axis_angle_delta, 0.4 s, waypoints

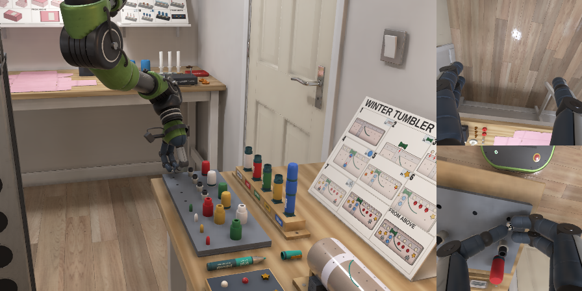R 347 -16 15, 0 -2 -100, -21 98 -2, 4, tips 0 -11 129, 12 11 131, -12 9 130. L 253 741 238, 0 0 -100, -100 0 0, 126, tips 0 75 145, 12 -74 147, -12 -74 147. Base. Camera 22 -1178 519, 34 88 -33, 93 -36 2

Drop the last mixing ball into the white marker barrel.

right position: 0.5 -0.1 4.6; gripper: 0.1; thumb: 0.0 0.1 0.0; index: 0.0 -0.3 -0.1; middle: 0.0 -0.1 0.0
left position: 0.0 0.0 0.0; rotation: 1.00 -0.01 0.00 0.1
base: 0.0 0.0 0.0
